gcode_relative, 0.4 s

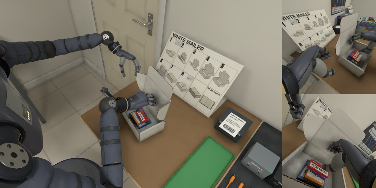R 550 -50 901, 43 -1 -90, 90 -1 43, 57, tips 15 11 125, 21 83 126, 4 83 125, -12 83 122, -28 87 110. L 591 149 934, -24 -53 -82, -85 52 -9, 47, tips 15 -16 125, 21 -78 125, 4 -78 125, -13 -79 122, -27 -81 109. Base. Camera 245 -478 1569, 37 55 -75, 84 -55 1

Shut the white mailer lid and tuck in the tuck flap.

T1 G91 G1 X12.0 Y-1.0 Z16.9 A-0.1 B-16.3 C1.1 S79.6
T1 M100 (thumb) -0.1 -9.1 -0.3
T1 M100 (index) 0.1 9.0 -0.4
T1 M100 (middle) -0.1 8.9 0.1
T1 M100 (ring) -0.1 9.2 0.1
T1 M100 (little) -0.1 6.4 -1.4
T2 G91 G1 X34.2 Y-4.6 Z-5.5 A-4.1 B11.1 C11.5 S41.2
T2 M100 (thumb) -0.1 -3.4 -0.5
T2 M100 (index) 0.0 1.7 0.1
T2 M100 (middle) 0.0 1.2 0.1
T2 M100 (ring) 0.0 2.3 0.0
T2 M100 (little) 0.1 1.2 0.0
